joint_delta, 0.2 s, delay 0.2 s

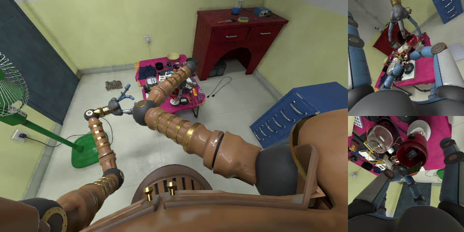R joints -48 73 94 94 -41 -83 -158, 834 -148 206, 44 29 -85, -34 93 14, 0, tips 0 -8 178, 116 0 177, 0 8 178, -116 0 177. L joints 16 14 2 92 84 -90 16, 707 153 236, 34 -94 -9, -94 -34 0, 35, tips 0 27 163, 143 0 160, 0 -28 163, -146 0 158. Torso joints 5. Camera 105 -12 873, 55 -11 -83, -19 -98 0

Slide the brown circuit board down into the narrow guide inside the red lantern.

R502490499483492511516500t500505497i499500500m500492496r501500501 Lt500500500i503500497m500500500r500500501
